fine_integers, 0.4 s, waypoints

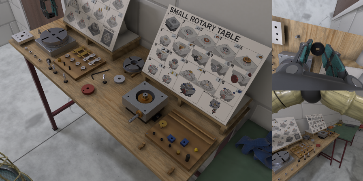R 850 262 957, 0 0 -100, 99 -16 0, 41. Base. Camera 181 -946 1650, 53 45 -71, 65 -76 0
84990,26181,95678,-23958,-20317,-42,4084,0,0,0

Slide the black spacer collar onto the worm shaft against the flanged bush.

84160,24644,98337,-23978,-20280,49,2960,3,0,5
